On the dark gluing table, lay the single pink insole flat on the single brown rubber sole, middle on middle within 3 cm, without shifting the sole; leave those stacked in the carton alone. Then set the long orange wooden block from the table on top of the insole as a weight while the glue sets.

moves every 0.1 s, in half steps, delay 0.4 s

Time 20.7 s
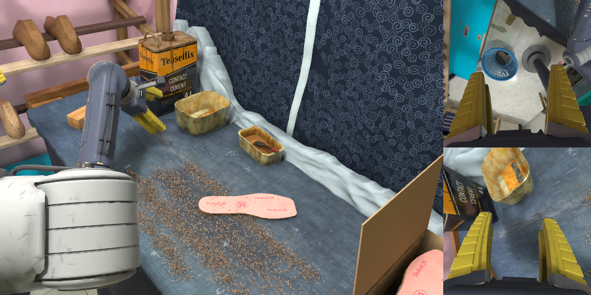C536 R458658510543571556522552417090e437659403 L373601439500600500595500469110e297561403

R379510542486448480500
R379508542486450480500
R382504539485452479500
R396502532488460479500e474430535
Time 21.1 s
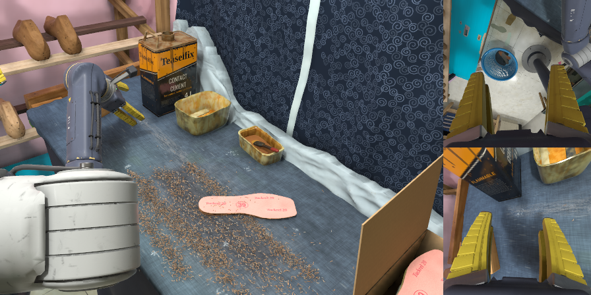C536 R434659521529568567555545430090e434655405 L373601439500600500595500469110e297561403

R417502520490468482500e479442525
R451504510494480490500
R480504504497490497500
hold
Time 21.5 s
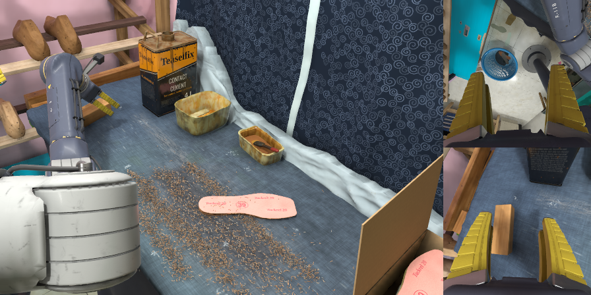C536 R410660530517572568582528450090e427642412 L373601439500600500595500469110e297561403

hold
hold
hold
hold
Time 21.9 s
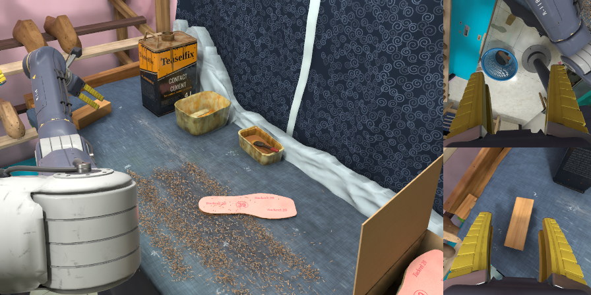C536 R398659533513573567591518462090e424633416 L373601439500600500595500469110e297561403

hold
hold
hold
hold
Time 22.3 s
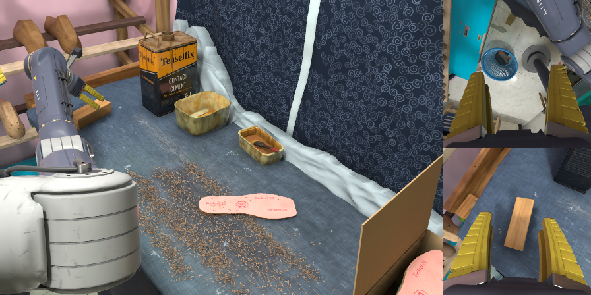C536 R398660533513573567591519463090e424634416 L373601439500600500595500469110e297561403

hold
hold
hold
hold
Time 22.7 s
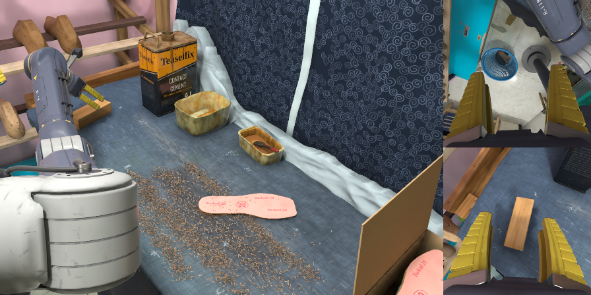C536 R398660533513573567591518462090e424634416 L373601439500600500595500469110e297561403

hold
hold
hold
hold
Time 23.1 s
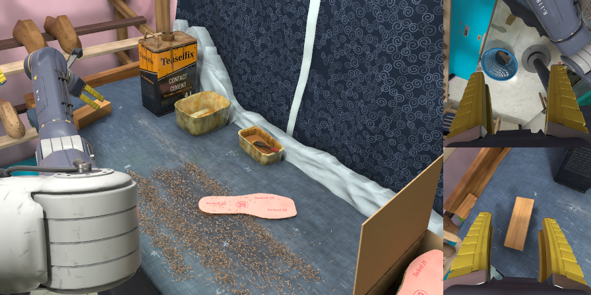C536 R398660533513573567591518462090e424634416 L373601439500600500595500469110e297561403

hold
hold
hold
hold
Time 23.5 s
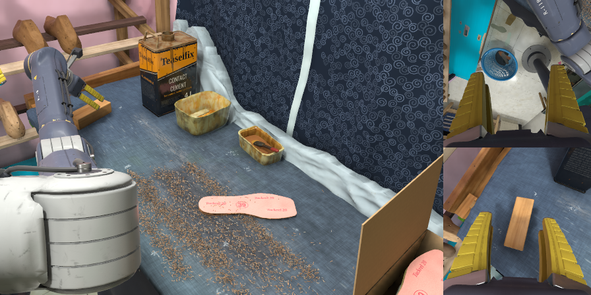C536 R398660533513573567591518462090e424634416 L373601439500600500595500469110e297561403

hold
hold
hold
hold
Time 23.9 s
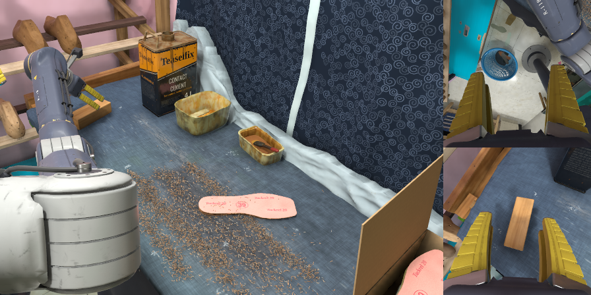C536 R398660533513573567591518462090e424634416 L373601439500600500595500469110e297561403

hold
hold
hold
hold
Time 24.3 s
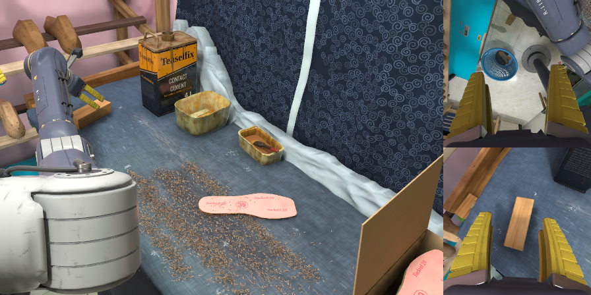C536 R398660533513573567591518462090e424634416 L373601439500600500595500469110e297561403

hold
hold
hold
hold
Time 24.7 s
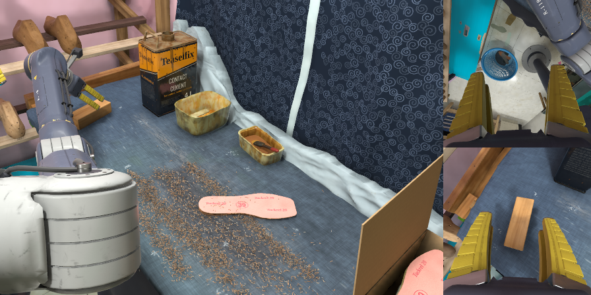C536 R398660533513573567591518462090e424634416 L373601439500600500595500469110e297561403

hold
hold
hold
hold
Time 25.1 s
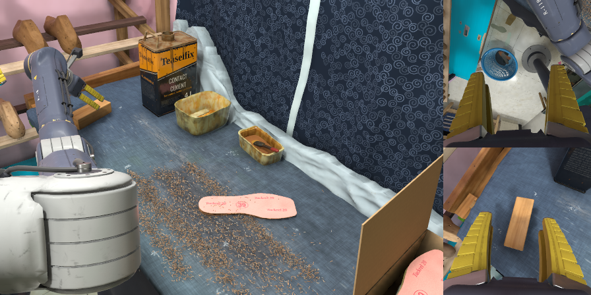C536 R398660533513573567591518462090e424634416 L373601439500600500595500469110e297561403

hold
hold
hold
hold
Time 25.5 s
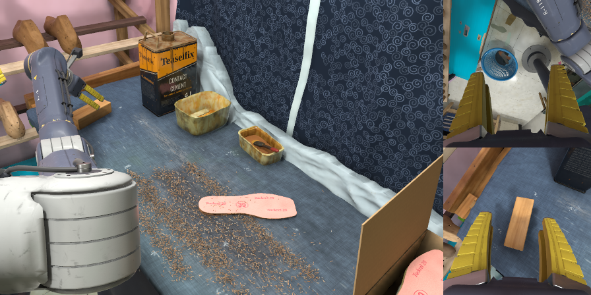C536 R398660533513573567591518462090e424634416 L373601439500600500595500469110e297561403

hold
hold
hold
hold
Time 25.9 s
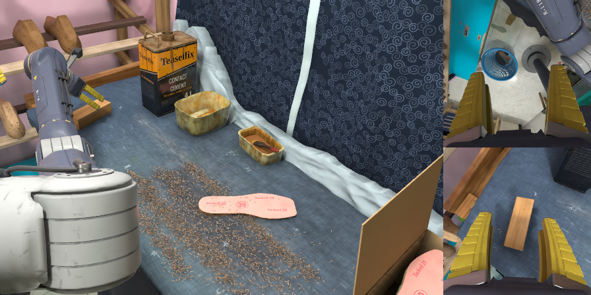C536 R398660533513573567591518462090e424634416 L373601439500600500595500469110e297561403

hold
hold
hold
hold
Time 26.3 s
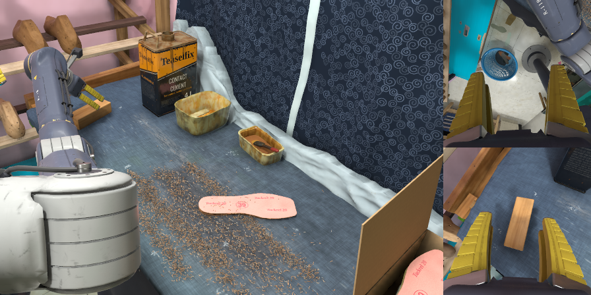C536 R398660533513573567591518462090e424634416 L373601439500600500595500469110e297561403

hold
hold
R501526510500500500505
R501550517
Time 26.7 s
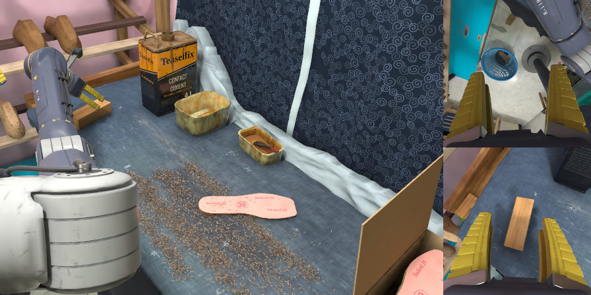C536 R398660533513573567591518462090e424634416 L373601439500600500595500469110e297561403

R504562517
R503558510
R502546506
R502532506
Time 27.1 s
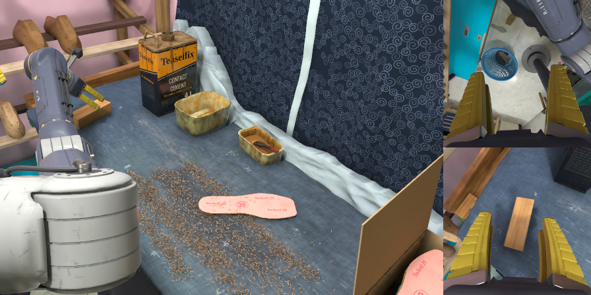C536 R398663535513574567591518462090e424632417 L373601438500600500595500469110e297561403

R503514503
hold
hold
R500500500500500500490
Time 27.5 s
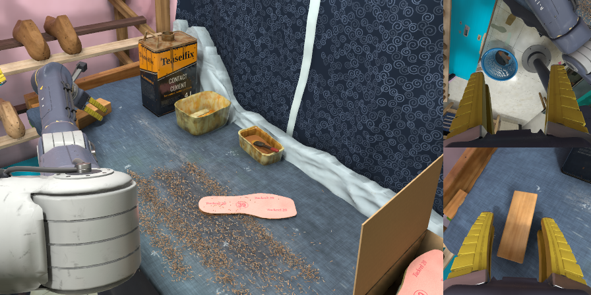C536 R399673537513573567591518462086e424631417 L373601439500600500595500469110e297561403

hold
hold
hold
R500500500500500500460
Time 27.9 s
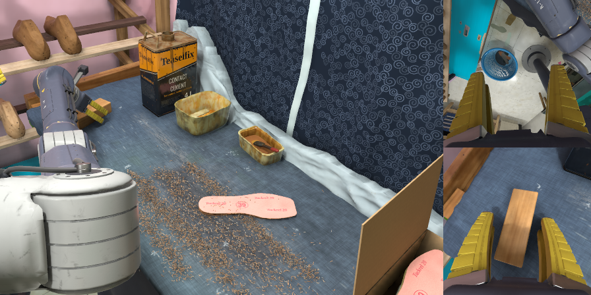C536 R399675537513573567591519462086e425631418 L373601439500600500595500469110e297561403

R500500500500500500462
hold
hold
hold
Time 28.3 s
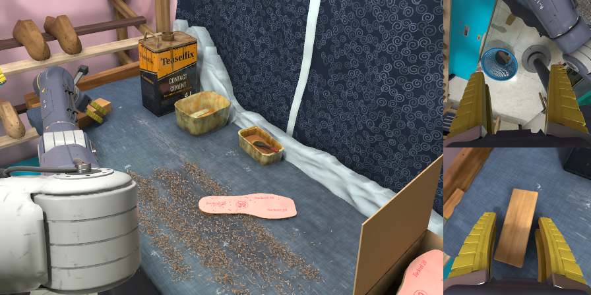C536 R399675537513573567591519463075e425631418 L373601439500600500595500469110e297561403

hold
hold
hold
hold
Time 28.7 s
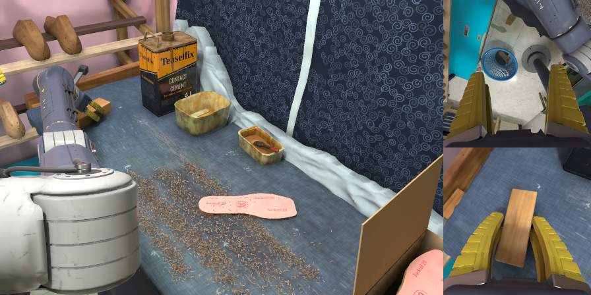C536 R399675537513573567591518462053e425631418 L373601439500600500595500469110e297561403

R502482499
R505464496
R514448491
R521452485e514526491
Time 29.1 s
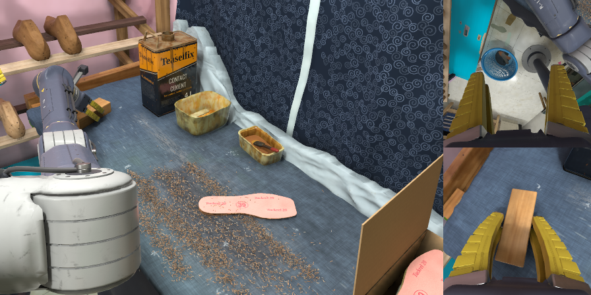C536 R399675537513573567591518462053e425631418 L373601439500600500595500469110e297561403

R518468490
R507488496
hold
hold
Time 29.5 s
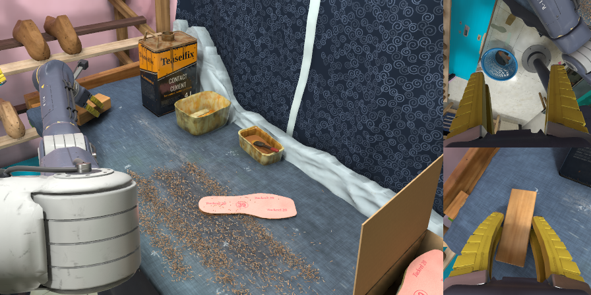C536 R400669536512573567591519463053e425633417 L373601439500600500595500469110e297561403

hold
hold
hold
hold
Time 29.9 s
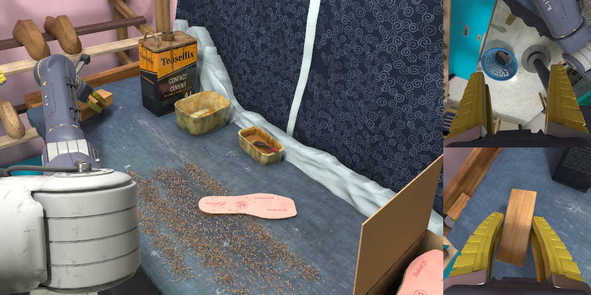C536 R402665535513573567591519463053e426636416 L373601439500600500595500469110e297561403

hold
hold
hold
hold
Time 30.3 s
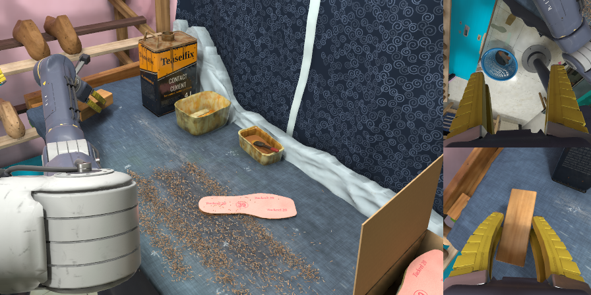C536 R402665535513573567591519463053e426636416 L373601439500600500595500469110e297561403

hold
hold
hold
hold
hold
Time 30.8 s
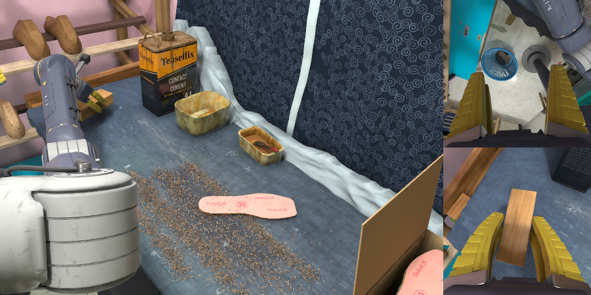C536 R403665535513573567591519463053e426636416 L373601439500600500595500469110e297561403

hold
hold
hold
hold
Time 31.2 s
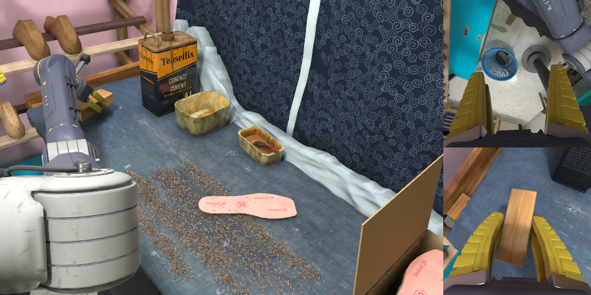C536 R403665535513573567591519462053e426636416 L373601439500600500595500469110e297561403

hold
hold
hold
hold
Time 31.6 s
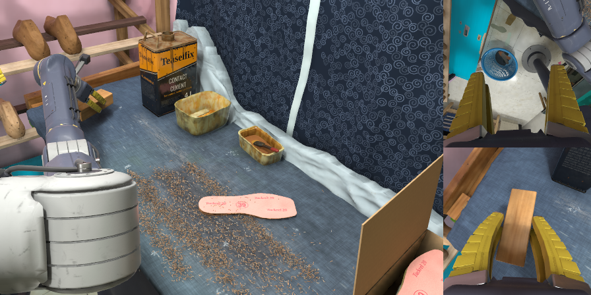C536 R403665535513573567591519462053e426636416 L373601439500600500595500469110e297561403

hold
hold
hold
hold
hold
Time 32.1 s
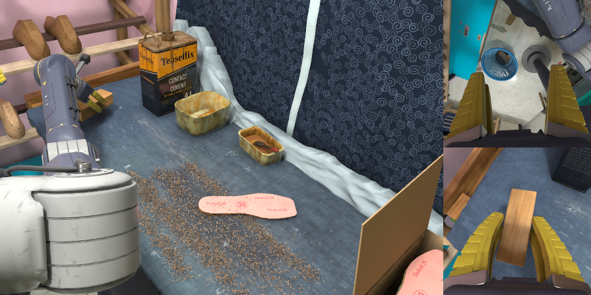C536 R403665535513573567591519462053e426636416 L373601439500600500595500469110e297561403

hold
hold
hold
hold
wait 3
